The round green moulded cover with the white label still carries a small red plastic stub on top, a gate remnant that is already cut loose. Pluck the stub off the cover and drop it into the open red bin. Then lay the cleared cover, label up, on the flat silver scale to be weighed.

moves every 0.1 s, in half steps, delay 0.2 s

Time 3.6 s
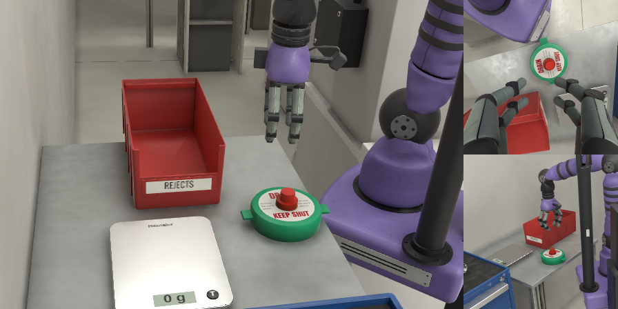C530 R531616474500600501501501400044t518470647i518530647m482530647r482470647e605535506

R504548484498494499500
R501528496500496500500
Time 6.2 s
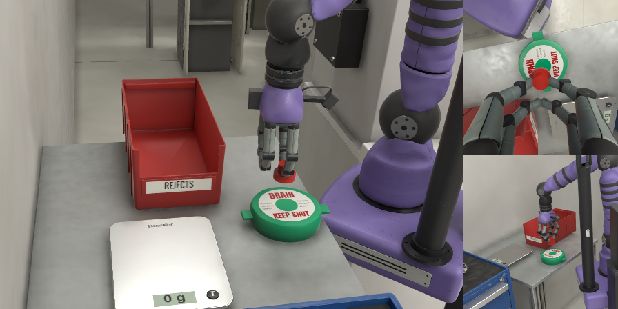C530 R528628472500600499507499400019t518483646i518518646m482506642r482494642e594534510

R419458558502500501500t500514494i500480492m500493497r500507497
R414478562t500513495i500481493m500495498r500505498
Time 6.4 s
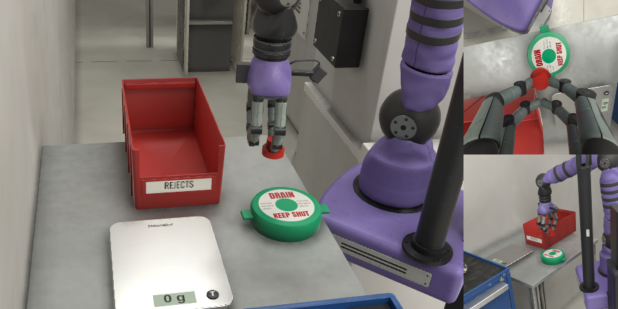C530 R521619476500600499507499400019t518483646i518518646m482506642r482494642e595534510

R412490562t500512495i500483493m500496498r500504498
R411496563t500511496i500484494m500497499r500503499e419516554
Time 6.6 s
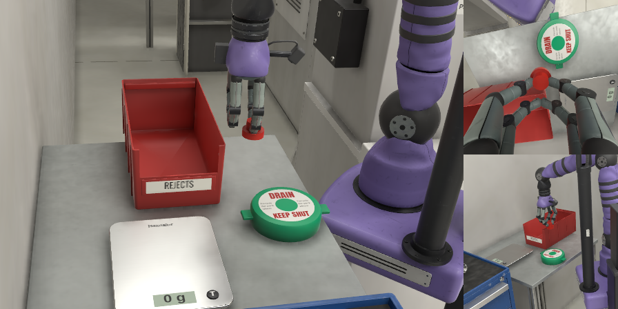C530 R512615483500600500507500400020t518482646i518518646m482506642r482494642e589534513

R413498564
R415500563i500485495m500498499r500502499
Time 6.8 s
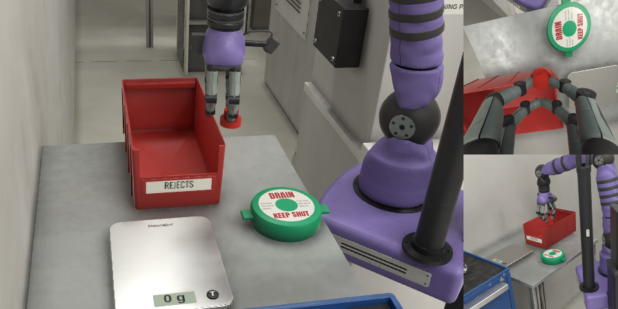C530 R502615490500600500507500400020t518482646i518518646m482506642r482494642e580535518

R423502553t500511496
R443506541t500510496i500486495m500498499r500502499
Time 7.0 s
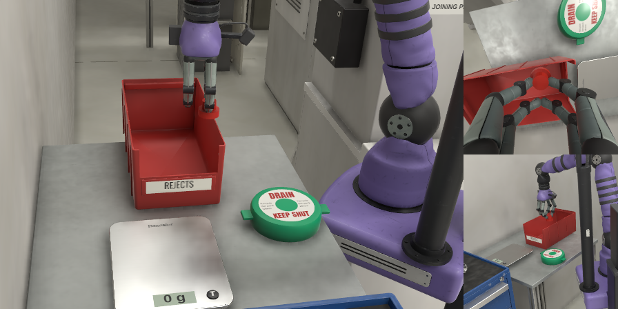C530 R492615497500600500507500400020t518482647i518518646m482506643r482494643e571537525

R465508526m500499499r500501499
R486504510
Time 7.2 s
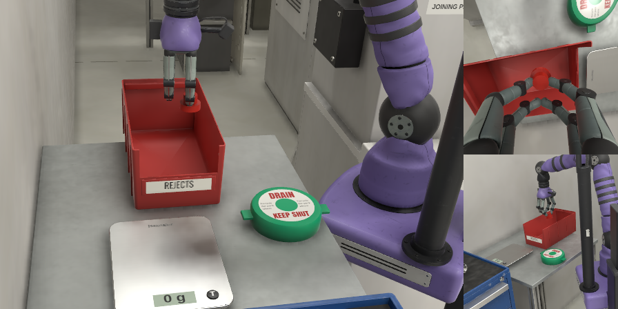C530 R484615503500600500507500400020t518482647i518519646m482507643r482493643e564540529

R497502503i500485495m500498499r500502499
Rt500512496i500483494m500496499r500504499
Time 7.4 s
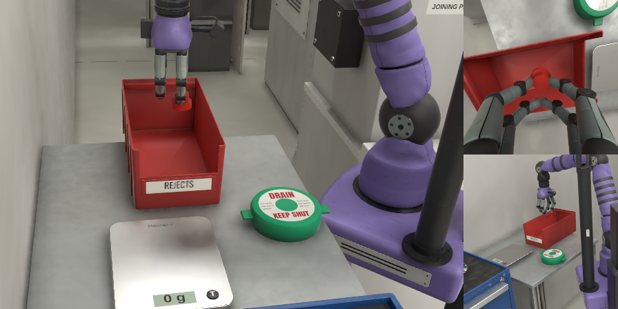C530 R481616505500600500507500400020t518482647i518519646m482507643r482493643e560542531

R500500500t500513495i500482493m500494498r500506498
R500502500
R500514500t500512496i500483494m500496498r500504498
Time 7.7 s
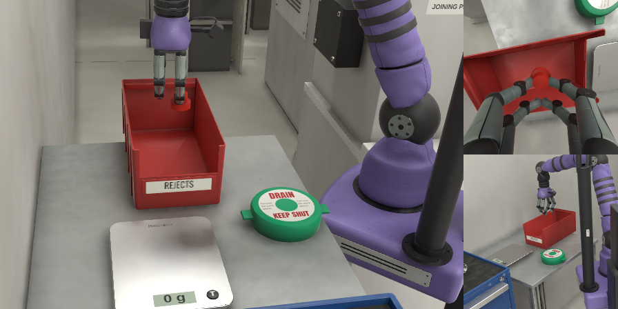C530 R481616505500600500507500400020t518482647i518519646m482507643r482493643e560542531

R500530500t500511496i500485494m500498499r500502499
R501552498t500510496i500486495m500499499r500501499
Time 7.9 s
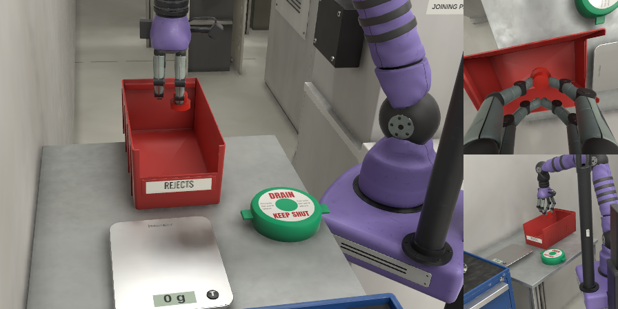C530 R481616505500600500507500400020t518482647i518519646m482506643r482494643e560542531

R501566498t500509497i500487496
R500556500m500499500r500501500
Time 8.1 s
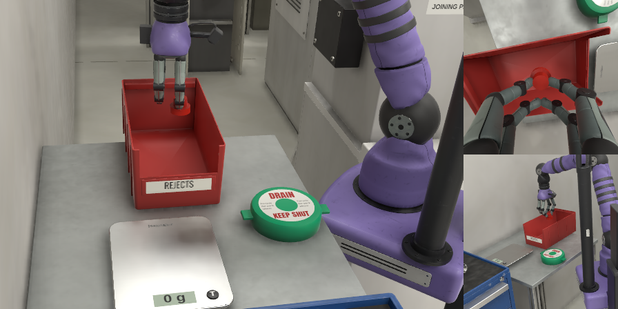C530 R481620506500600500507500400020t518482647i518519646m482506643r482494643e559543531

R499538502t500507498i500490497
R500520500t500502499i500496499m500499500r500501500
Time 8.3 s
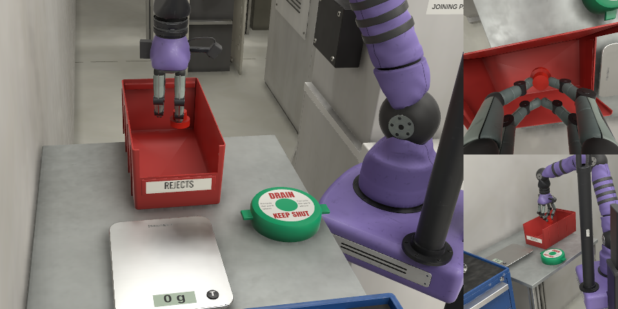C530 R481627505500600500507500400020t518482647i518519646m482507643r482493643e557544532

Rt500499500i500501500m500500499r500500499
Ri500501500m500501500r500499500
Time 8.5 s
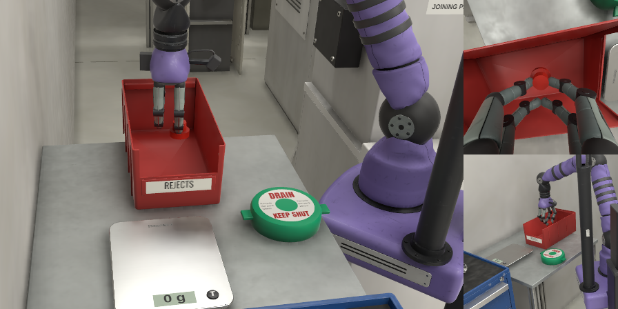C530 R481632505500600500507500400021t518482647i518519647m482507643r482493643e556544533

Rt500499500i500502500m500502500r500498500
Rt500498499i500502499m500503500r500497500
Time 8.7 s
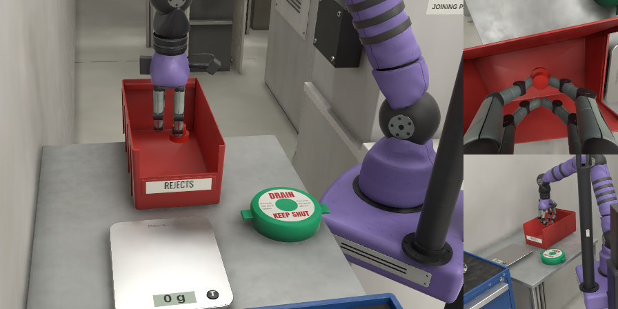C530 R481633505500600500507500400023t518481647i518520647m482507643r482493643e555545533

Rt500495500i500505500m500509501r500491501
Rt500492500i500508500m500515503r500485503
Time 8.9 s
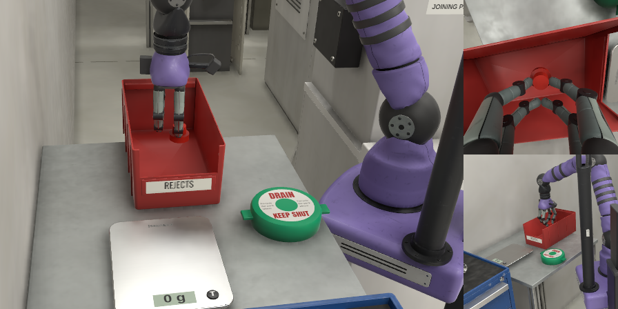C530 R481633505500600500507500400024t518480647i518521647m482508643r482492643e555545533

Rt500494500i500505500m500515503r500485503
Ri500503500m500511502r500489502
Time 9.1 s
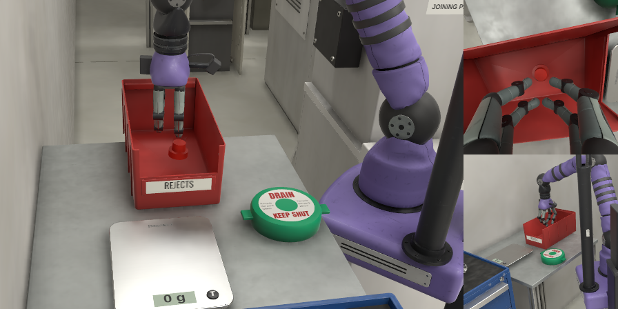C530 R481633505500600500507500400028t518478647i518523646m482511643r482489643e555545533

Rm500506501r500494501
hold
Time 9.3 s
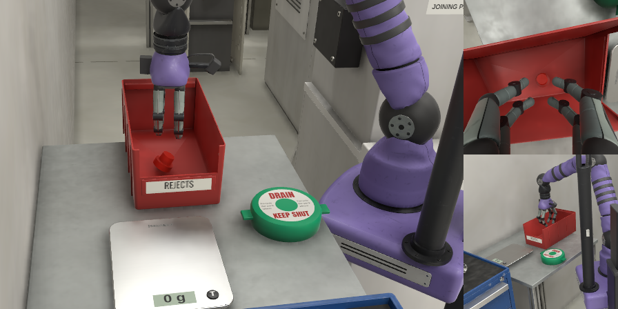C530 R481633505500600500507500400038t518473647i518527647m482521645r482479645e555545533

hold
R503484499t500498500i500502500m500503500r500497500
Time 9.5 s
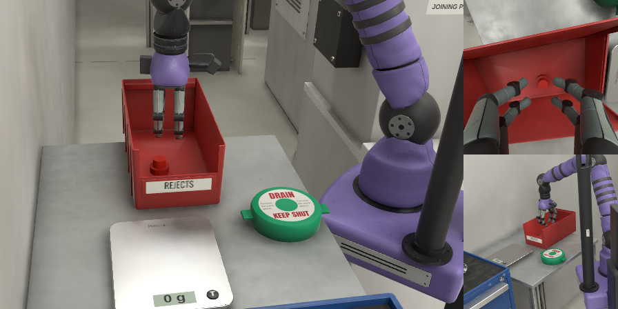C530 R481632505500600500507500400039t518472647i518528647m482526646r482474646e555545533

R506466496t500497500i500503500m500504500r500496500
R522446487t500492500i500508500m500509500r500491500
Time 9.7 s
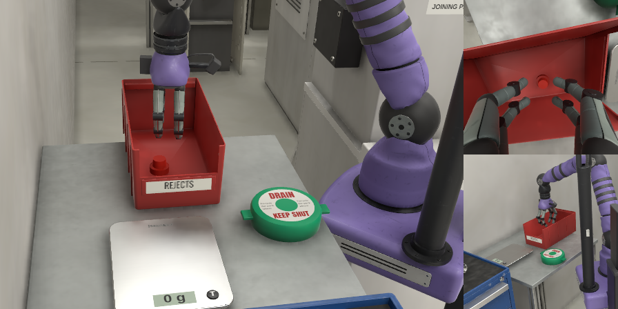C530 R481632505500600500507500400039t518472647i518528647m482527646r482473646e555545533

R541434475t500488500i500513500m500513500r500487500
R561442460t500484500i500516500m500516500r500484500
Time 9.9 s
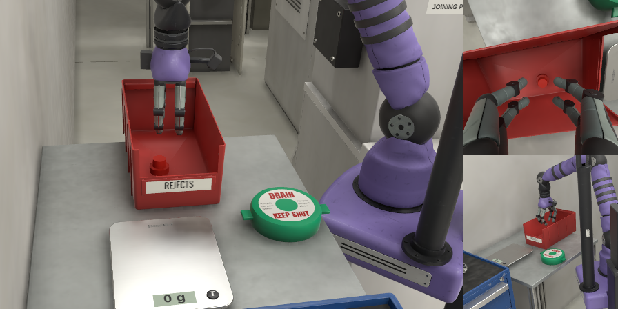C530 R481629505500600500507500400043t518470647i518529647m482529646r482471646e557544532

R576460449t500483500i500518500m500517500r500483500
R586478444t500483500i500518500m500518500r500482500
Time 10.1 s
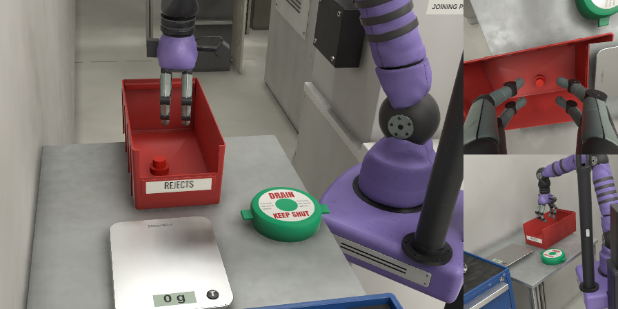C530 R486622502499600500507500400055t518464647i518535647m482536646r482464646e563541529

R589490443t500483500i500518500m500518500r500482500
R589502443t500482500i500518500m500518500r500482500
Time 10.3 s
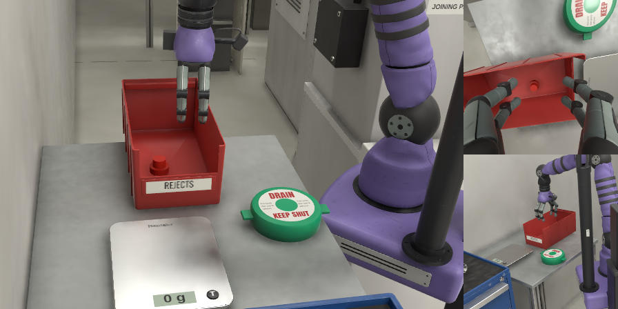C530 R494617497499600500507500400077t518453647i518546647m482546647r482454647e571537525

R589510443t500487501i500516500m500516500r500484500
R587518442t500493500i500510499
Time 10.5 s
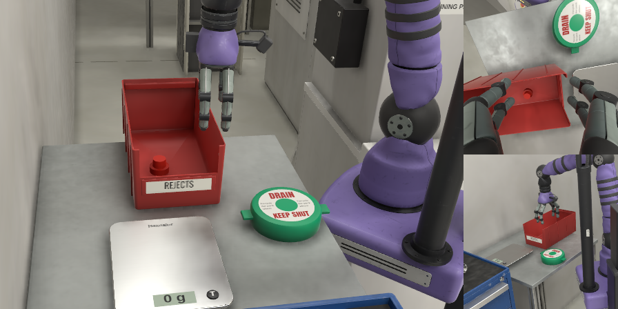C530 R504616490499600500507500400100t518441647i518558647m482558647r482442647e581535519

R584528445t500495499
R577546451t500498499
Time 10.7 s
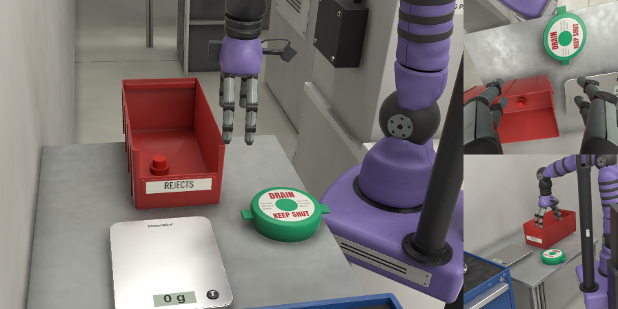C530 R514617484499600500507500400124t518430647i518570647m482570647r482430647e590534513

R567560456
R550574467e500500494
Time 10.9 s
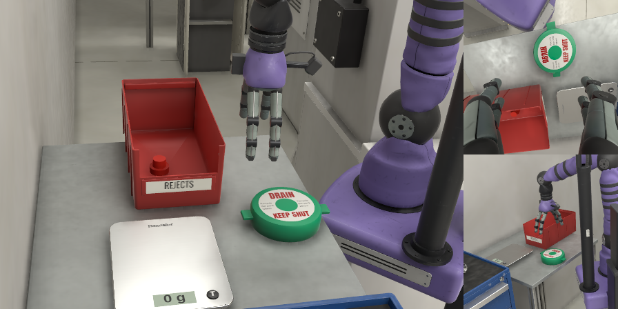C530 R523620478499600500507500400126t518427647i518574647m482574647r482426647e598534508

R533578480e472498507
R517564489e458498517
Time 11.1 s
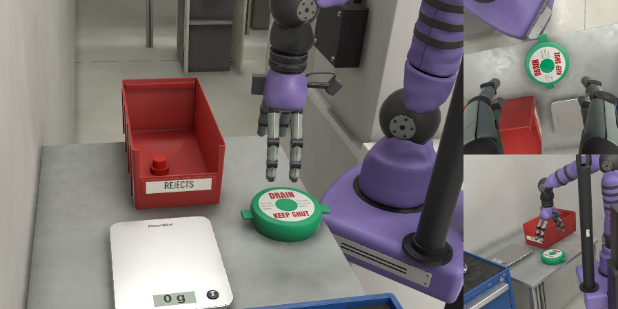C530 R531627473499600500507500400126t518426647i518574646m482574647r482426647e601534506

R506542496e462500518
R501520498e477500511
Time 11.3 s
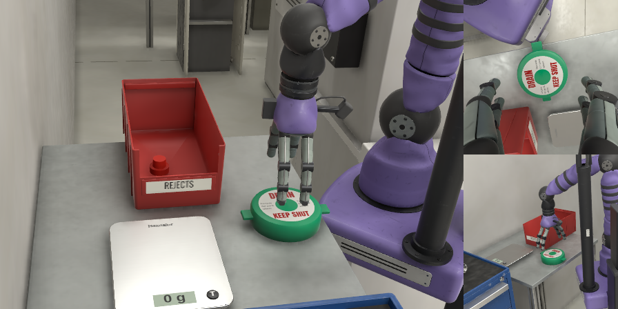C530 R535636470500600501507501400126t518426646i518574646m482574647r482426647e599534507

Re492500504
hold
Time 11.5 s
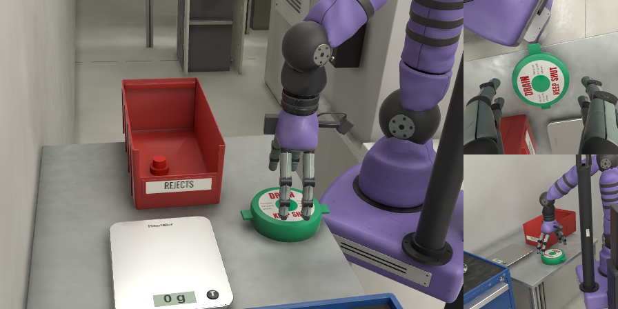C530 R536641470500600500507500400126t518426646i518574646m482574647r482426647e594534509

hold
R499512502
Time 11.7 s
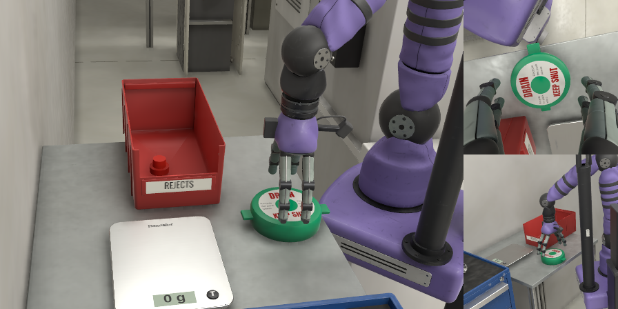C530 R536642470500600500507500400126t518426646i518574646m482574647r482426647e593534510

R499526502
R497536501
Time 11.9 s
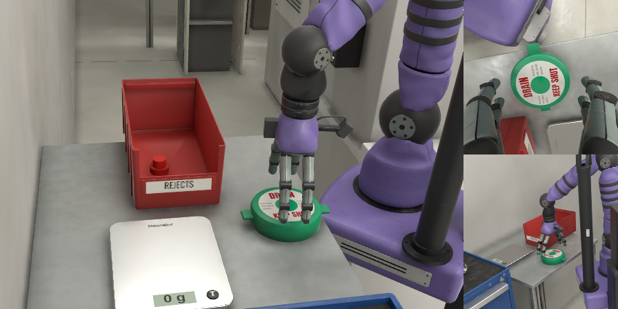C530 R536642469500600500507500400126t518426646i518574646m482574647r482426647e593534510

R500538500
R500534500
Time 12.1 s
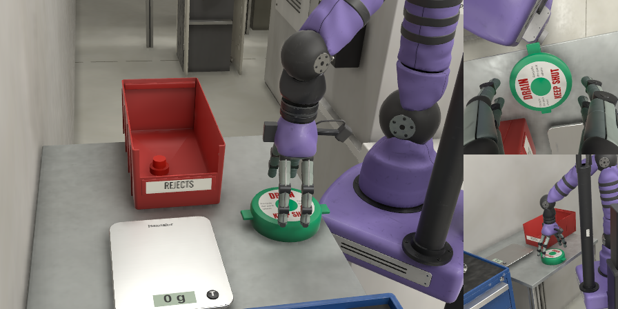C530 R536645470500600500507500400126t518426646i518574646m482574647r482426647e589534512

R500526500t500503500i500496500m500497500r500503500
R500516500t500509500i500491500m500492500r500508500
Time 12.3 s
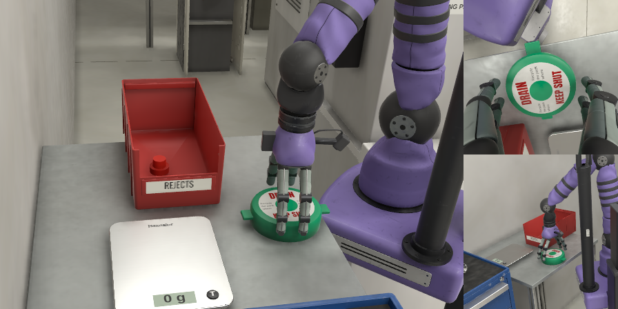C530 R536649470500600500507500400126t518426646i518574646m482574647r482426647e583535515

Rt500512500i500488500m500489500r500511500
Rt500504501i500497501m500498501r500502501
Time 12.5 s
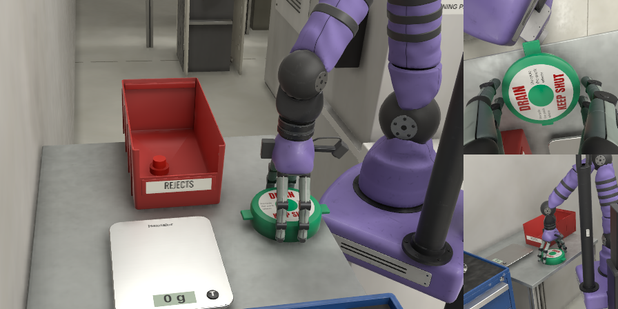C530 R536652470500600500507500400126t518427647i518573646m482573647r482427647e578535516

R500500500t500508502i500485503m500487503r500513503
Rt500518504i500470504m500472504r500528504
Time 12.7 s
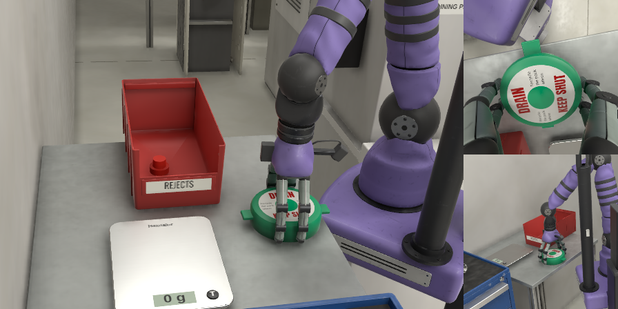C530 R536653470500600500507500400114t518435647i518565646m482566647r482434647e577535516

Rt500525503i500461502m500462502r500538502
R500498500m500464502r500536502
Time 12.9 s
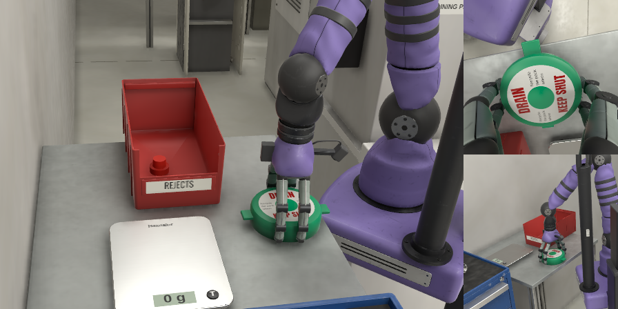C530 R536653470500600500507500400114t518435647i518565647m482565648r482435648e578535516

R501488498
R498474495i500462501
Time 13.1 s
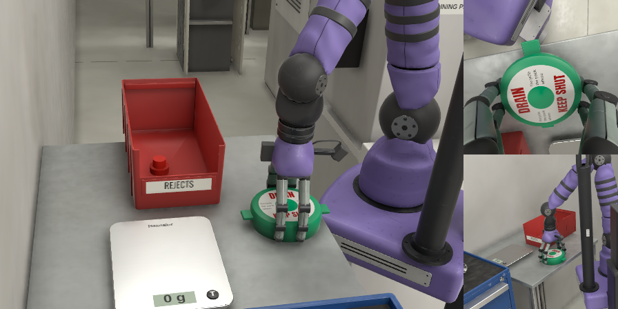C530 R536653470500600500507500400111t519436648i518564647m482563648r482437648e578535516

R486456486
R473446473
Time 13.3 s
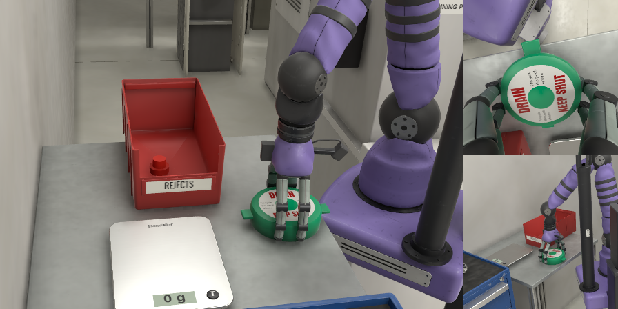C530 R536652470500600500507500400111t519437648i518564647m482563648r482437649e579535516

R457454455
R441472440
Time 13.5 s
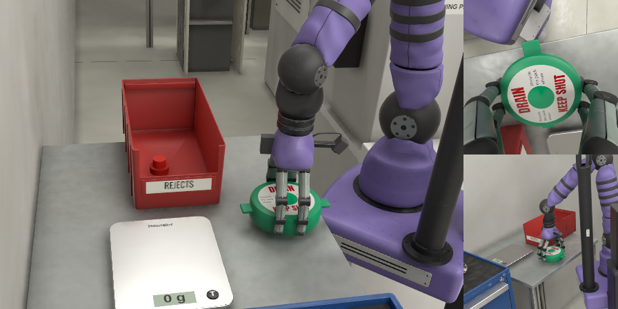C530 R534647468500600500507500400111t519437648i518564647m482563648r482437649e582535515

R428488435499500497500
R428498435
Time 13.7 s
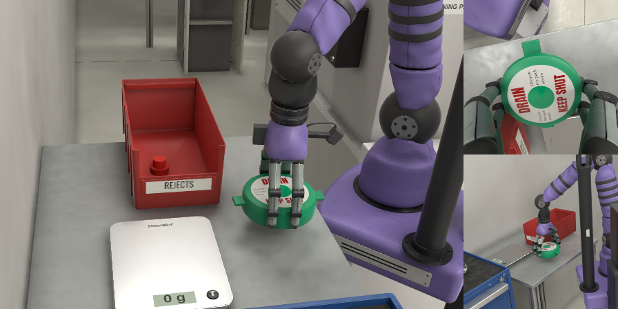C530 R530642463500600500507500400111t519437648i518564647m482563648r482437649e577536516

R423500442
R419500447
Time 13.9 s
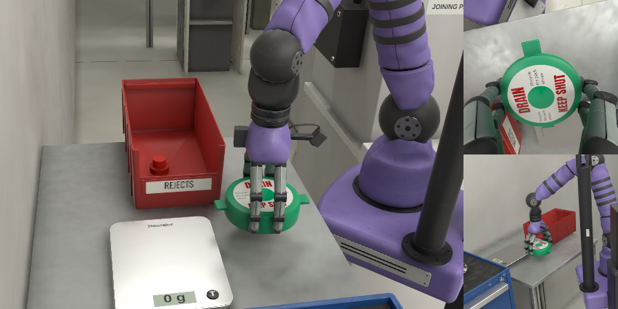C530 R522640456501600500507500400111t519437648i518564647m482563648r482437649e563540517

R415500454
R412500460
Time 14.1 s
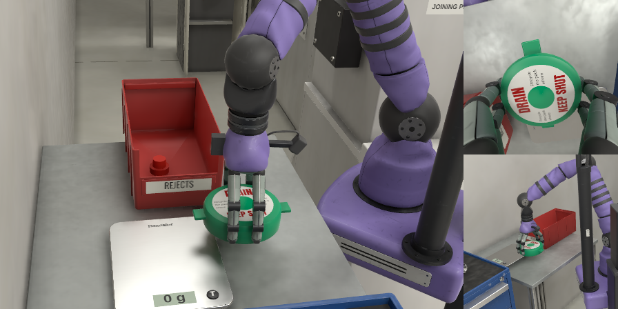C530 R513640449501600500507500400111t519437648i518564647m482563648r482437649e553545515

R419504466
R427510472
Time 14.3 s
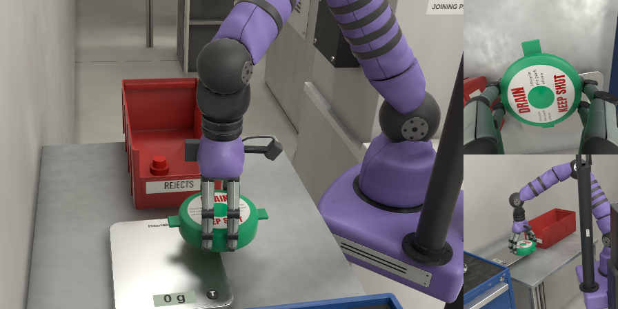C530 R504641444501600500507500400111t519437648i518564647m482563648r482437649e544550511

R450516480
R474518489
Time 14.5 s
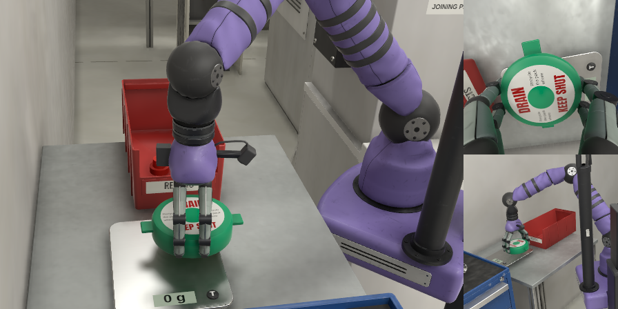C530 R494641440501600500507500400111t519437648i518564647m482563648r482437649e537556508

R491510495
R496502499
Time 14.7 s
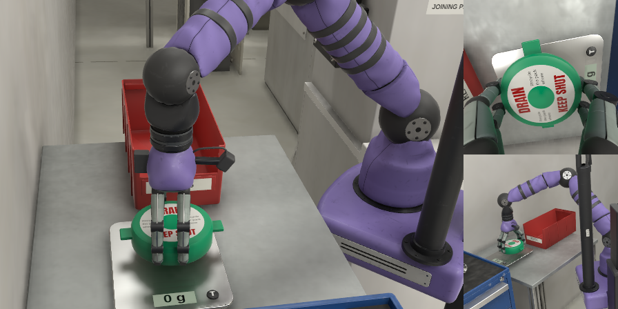C530 R488643438501600500507500400111t519437648i518564647m482563648r482437649e533560505

hold
hold
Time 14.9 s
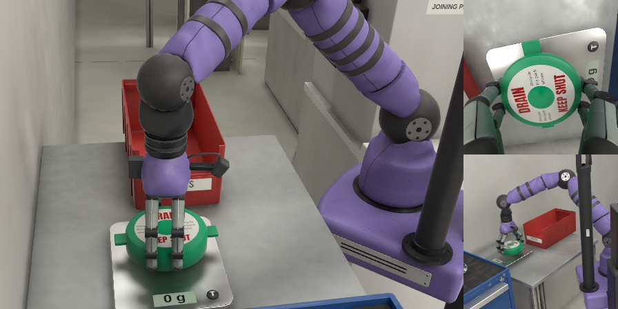C530 R487645437501600500507500400111t519437648i518564647m482563648r482437649e532561504

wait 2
R502508501
R502516501e492508504
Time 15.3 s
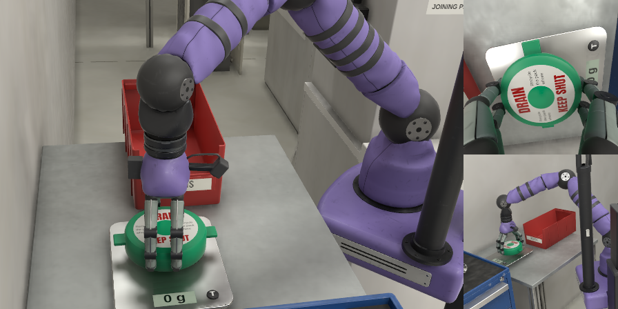C530 R487645437501600500507499400111t519437648i518564647m482563648r482437649e532561504

R500518500
R500514500t499517502i500471502m500473502r500527502
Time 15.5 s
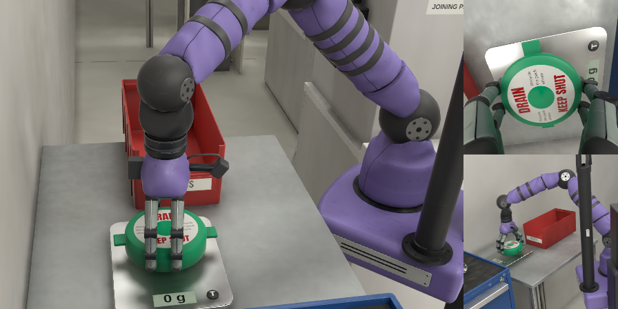C530 R487645437501600500507499400111t519437648i518564647m482563648r482437649e532561504

R500510500t500506501i500490502m500491502r500509502
R500504500t500499500i500501500m500501500r500499500
